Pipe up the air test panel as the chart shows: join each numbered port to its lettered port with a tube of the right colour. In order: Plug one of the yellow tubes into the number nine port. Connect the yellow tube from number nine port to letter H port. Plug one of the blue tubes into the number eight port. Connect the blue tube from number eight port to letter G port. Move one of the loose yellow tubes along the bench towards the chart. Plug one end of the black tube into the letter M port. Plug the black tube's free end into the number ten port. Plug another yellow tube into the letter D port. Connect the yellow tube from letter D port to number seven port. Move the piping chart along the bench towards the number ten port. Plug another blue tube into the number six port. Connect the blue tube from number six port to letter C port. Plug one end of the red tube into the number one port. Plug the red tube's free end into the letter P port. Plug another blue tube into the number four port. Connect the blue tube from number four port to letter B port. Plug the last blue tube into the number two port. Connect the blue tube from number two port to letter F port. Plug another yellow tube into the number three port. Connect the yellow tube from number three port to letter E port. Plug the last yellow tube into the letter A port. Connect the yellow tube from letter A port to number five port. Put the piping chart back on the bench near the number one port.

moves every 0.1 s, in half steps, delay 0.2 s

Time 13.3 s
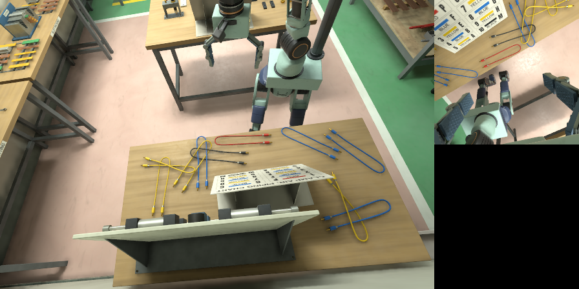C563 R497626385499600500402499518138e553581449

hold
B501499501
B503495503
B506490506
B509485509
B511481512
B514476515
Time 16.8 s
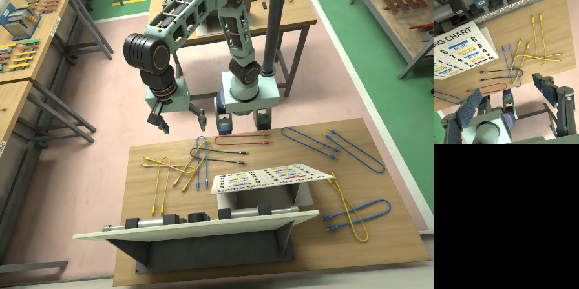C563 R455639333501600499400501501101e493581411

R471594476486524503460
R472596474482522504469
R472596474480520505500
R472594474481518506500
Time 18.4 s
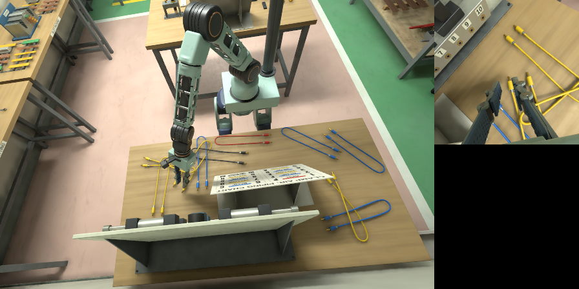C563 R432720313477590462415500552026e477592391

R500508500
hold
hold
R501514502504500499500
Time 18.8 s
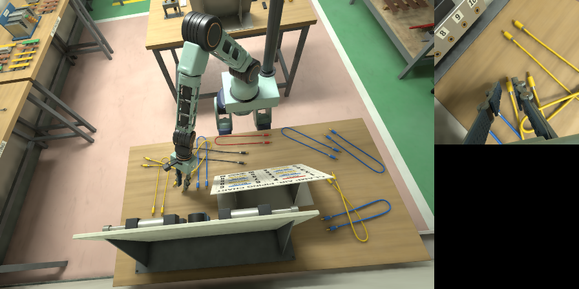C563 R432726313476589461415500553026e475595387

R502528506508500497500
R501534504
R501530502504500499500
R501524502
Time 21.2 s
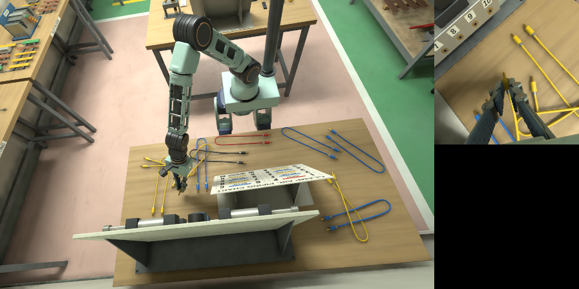C563 R430725308484591462407499537013e468597390

R472474431493468498500
R473482429493470498500
R478488436494470500500
R481490451492470503500
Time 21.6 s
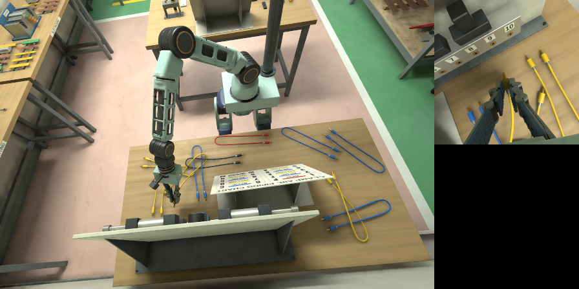C563 R424721294495589455401501513013e453606393

R487502462492478503500
R495514468492484501500
R501512478
hold
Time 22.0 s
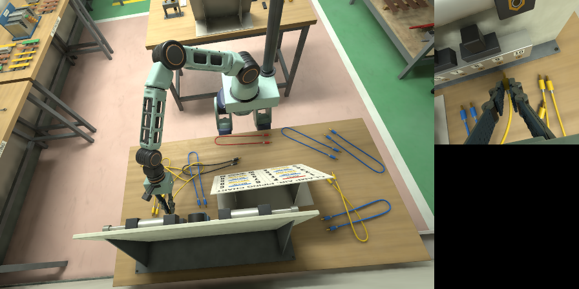C563 R421721284503587451400500494013e443618392

hold
hold
hold
hold
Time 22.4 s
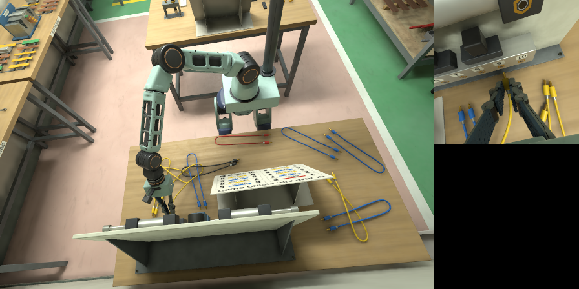C563 R421722282504586450400500492013e441620392

hold
hold
R501502491
R504502482
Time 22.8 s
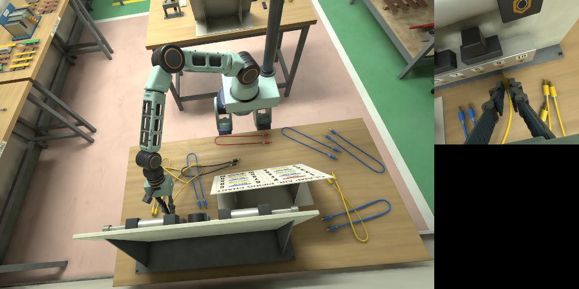C563 R421722282504587450400500492013e441620392

R504502482
R502500487
R501498489
R502500487
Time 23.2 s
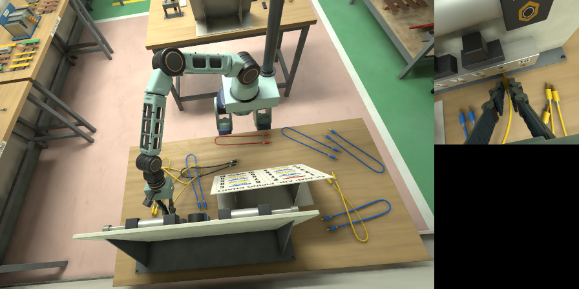C563 R421722279504587450400500492013e441622389

R502500482
R500498477
R502496470
R502494468
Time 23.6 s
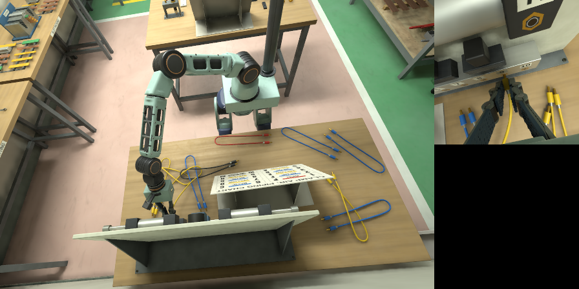C563 R422722277504587451400501492013e442623387

R502494468
R502496476
R500498494e491502511
R499502504
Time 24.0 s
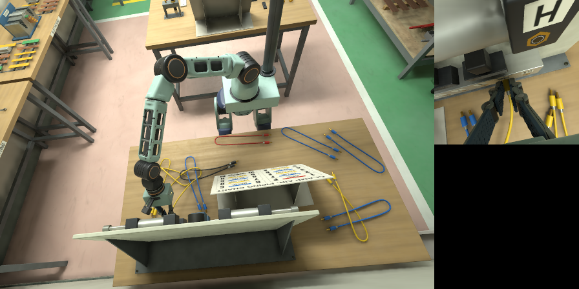C563 R422722274505588452400501492013e443624384

R498502507
R499502509
hold
hold
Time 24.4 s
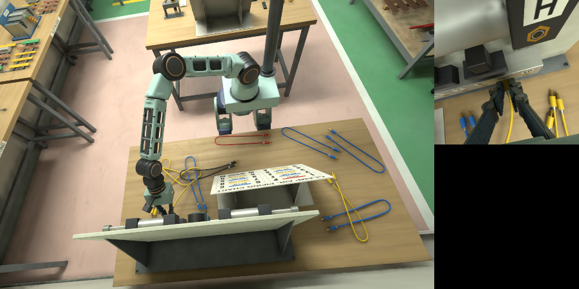C563 R422722275504586449400500492013e442624386

R498500507502498499513
hold
R499500504502500499500
hold
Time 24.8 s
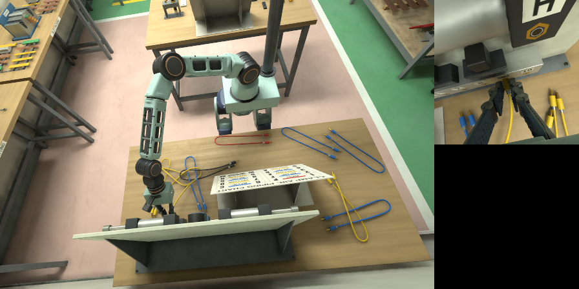C563 R422722275504586450400500492019e441624387

R501492508500502500500
R496474527498504501500
R493464541498510501500
R486466545500518500500
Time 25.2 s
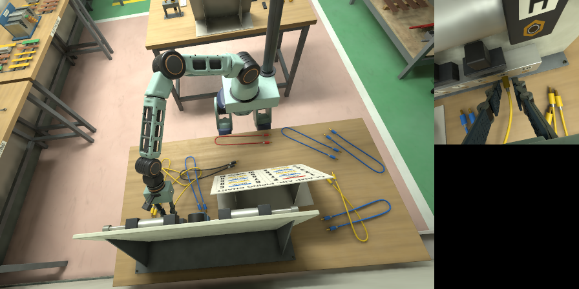C563 R422721277504586450400500493026e441623387

R476482542502526499500
R462502538503532497500
R452520540503534497500
R442528547502534499500
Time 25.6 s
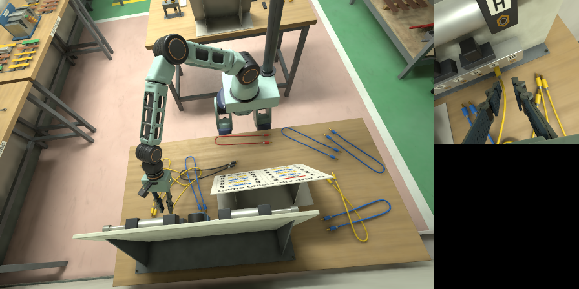C563 R418715286496586449400500508026e445613394

R444524547503532501500
R452518538504528501500
R468520524504520501500
R483532512504514501500
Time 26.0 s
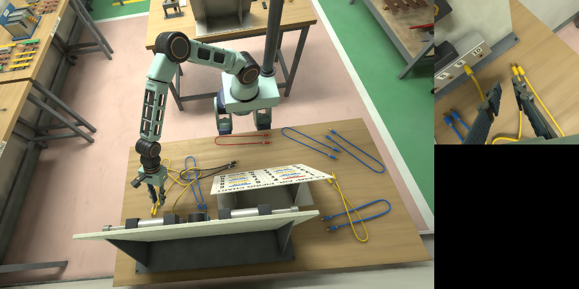C563 R406720296485587453405501533026e448610394

R495532504
R498516501
R501502502500502500500
hold
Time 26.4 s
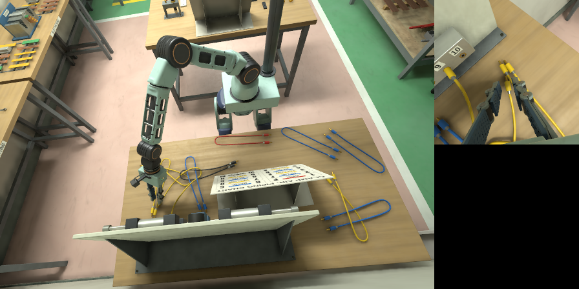C563 R403726298481588456409500540026e449611390

hold
R502514499499502503500
R506528498497504503500
R508536497497504503500
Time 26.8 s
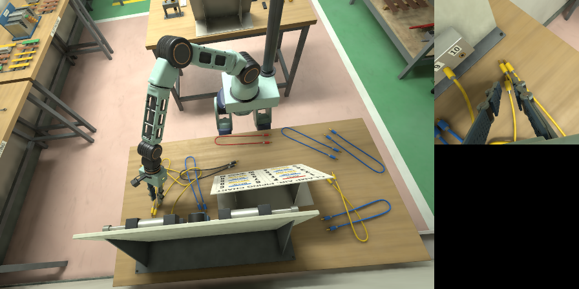C563 R403726298481588456409500541026e450611390

R502532499497502503500
R502526499
R501520502
R500510500
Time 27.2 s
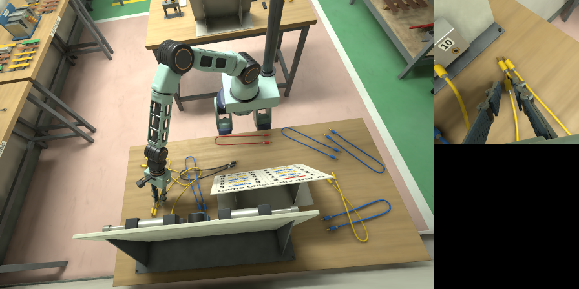C563 R404733298478586455410499543026e451613386

hold
R500506500
hold
hold
R498508501
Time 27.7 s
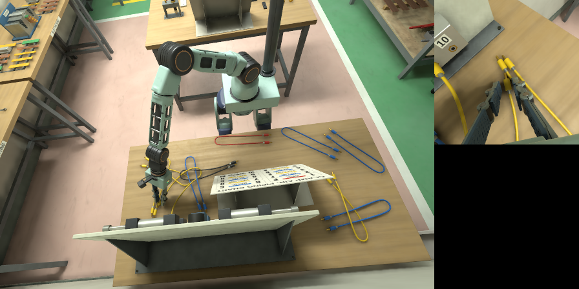C563 R404735298477586454410499543026e450614385

R499512503
hold
hold
R502510499501500497500
hold
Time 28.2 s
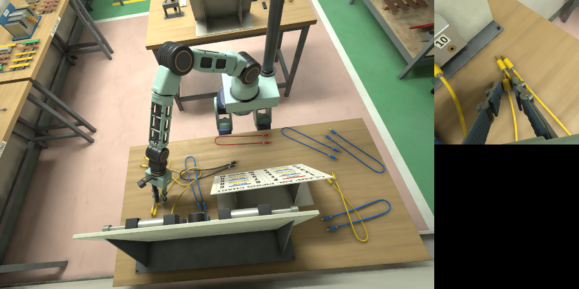C563 R403735298477586454410499543026e450614385

hold
R504502505501500497500
R510494511501500496500
R517490526
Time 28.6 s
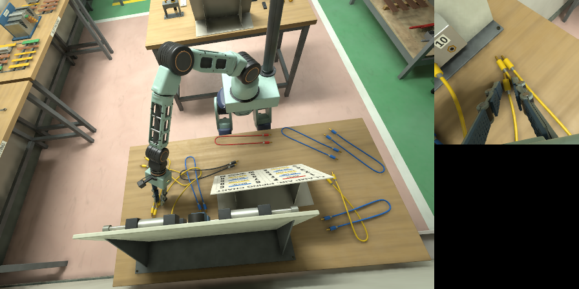C563 R403735298477586454410499544026e450614385

R524488538
R529498541
R524508538
R513518525
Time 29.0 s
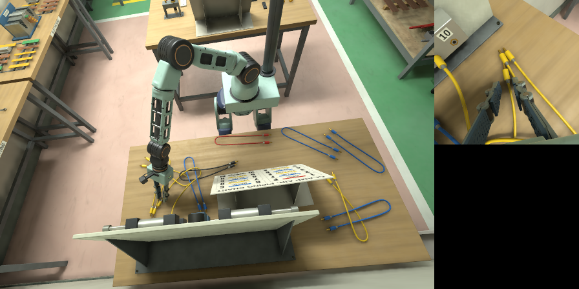C563 R407733303479587455410501544026e451610389

R505520509
R496514501
R487506498
R478506491
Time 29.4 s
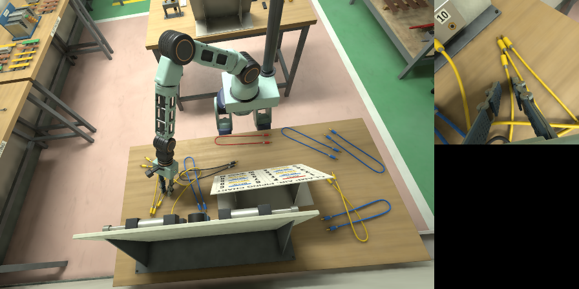C563 R410736308479586454410501543026e452609390

R475504483
R480504477
R487506475
R492506471
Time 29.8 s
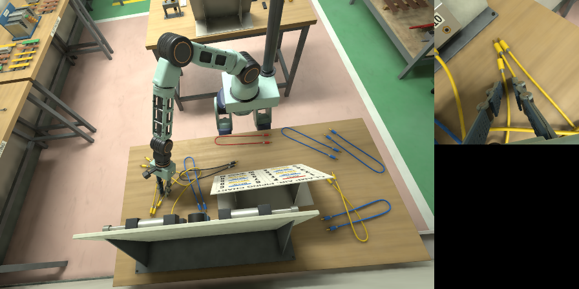C563 R406736307479587455410501544026e450611390

R493506468
R495506468
R494506470
R496506482
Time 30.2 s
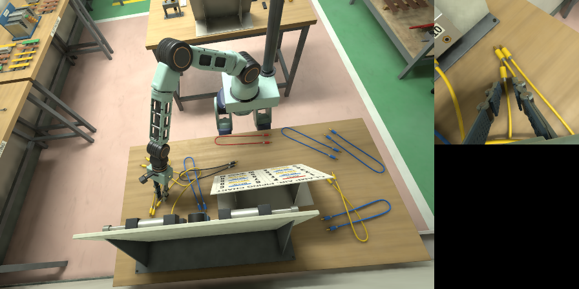C563 R404736302479587455410500544026e449613387

hold
R499506496
hold
hold
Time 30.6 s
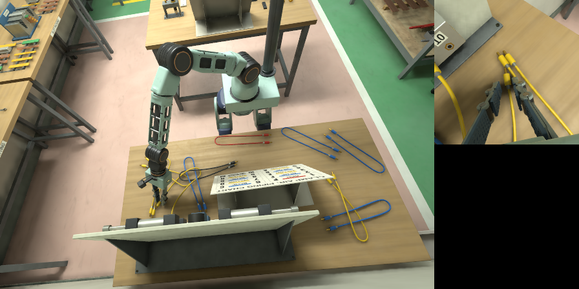C563 R404736298478587455410500544026e449615385

R492506490
R486506484
R489506487
hold
hold
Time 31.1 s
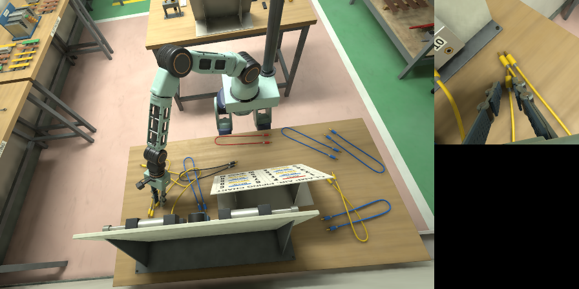C563 R402736297478587455410500544026e449616385

R497506497500500500474
hold
hold
hold
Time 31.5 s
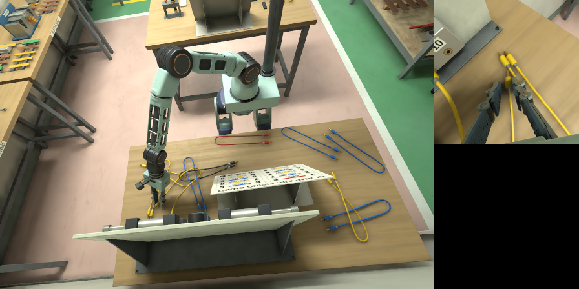C563 R401736296478587455410500544020e449616384

R502504499
R502490499
R502466499
R502444495502496499500
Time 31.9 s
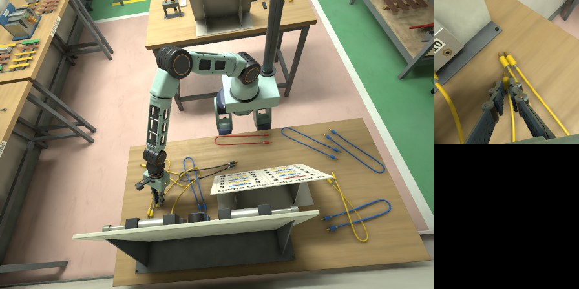C563 R401736296478587455410500544013e449617384

R507434489504492499500
R510432480504484499500
R514434474502474499500
R514430472500468500500
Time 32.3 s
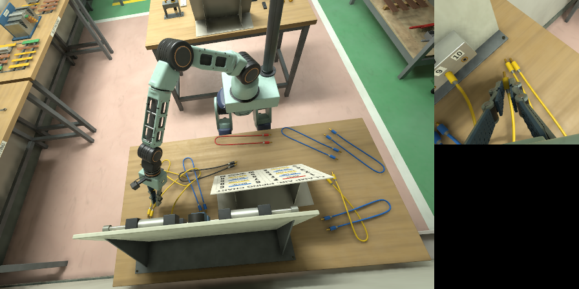C563 R403724294481588456408500540013e450612387

R514418468500464500500e479504531
R514414468500466500500e482506523
R514420472498470501500e489506512
R516426478498472501500e492504509
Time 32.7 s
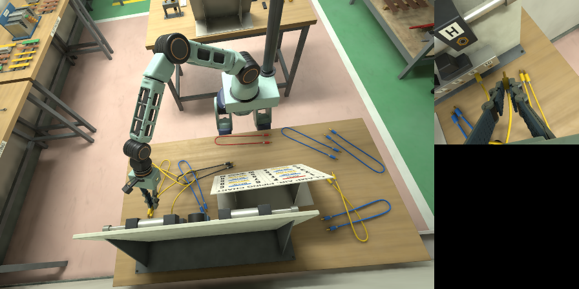C563 R406708288491588454401499517013e448611393

R514432487497474499500
R510454486497480497500
R504476475495486498500
R504492473497492497500
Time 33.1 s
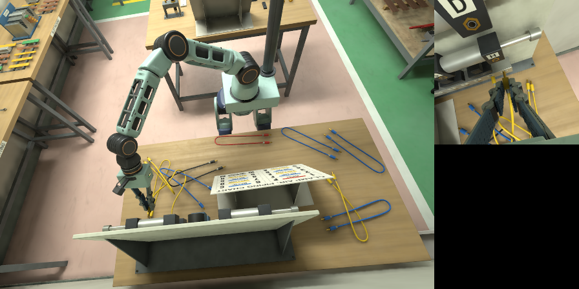C563 R409692284501588452400499497013e446612396

hold
R501500497
R500498500498500501500
hold
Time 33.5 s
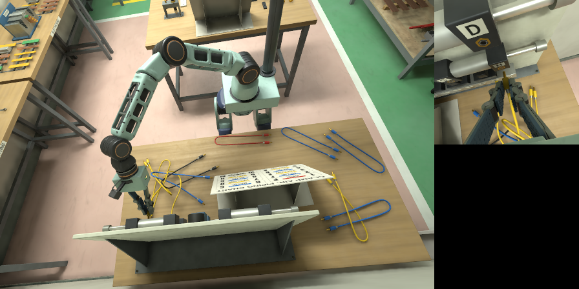C563 R410691280505587451400501492013e444615393

R500500500
hold
hold
hold
